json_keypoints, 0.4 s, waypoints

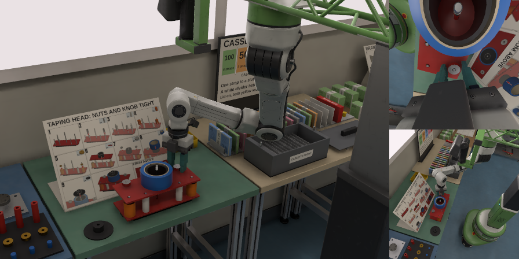R 579 136 100, 0 0 -100, 87 50 0, 36. Base. Camera -572 830 931, 74 -49 -46, -54 -84 4
{"arm": {"points": [579.3, 136.0, 220.1, 555.0, 121.7, 100.1, 603.6, 149.7, 100.1]}, "base": [0.0, 0.0, 0.000]}

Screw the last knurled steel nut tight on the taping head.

{"arm": {"points": [578.6, 136.3, 219.4, 568.4, 110.0, 99.5, 589.2, 162.1, 99.4]}, "base": [-0.1, 0.1, 0.000]}
